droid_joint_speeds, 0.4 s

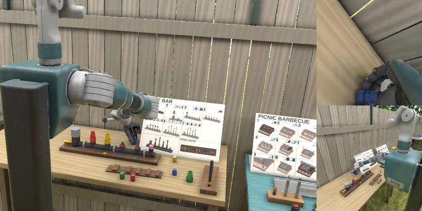R joints 65 19 -93 61 29 -60 60, 686 -102 22, 0 -31 -95, 100 0 0, 26, tips 15 24 124, 24 65 125, 7 66 125, -10 40 65, -21 39 59. Torso joints 820. Base. Camera -869 -568 745, 93 20 -30, 22 -97 5

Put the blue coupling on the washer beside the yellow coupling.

[0.07, 0.05, 0.05, 0.18, 0.04, -0.15, -0.02, 0.89, 0.002, 0.007, -0.002, -0.002, -0.004, -0.001, 0.000, -0.003, 0.000, 0.000, 0.000, -0.006, 0.002, 0.001, -0.006, 0.000, 0.000, 0.000, 0.000]
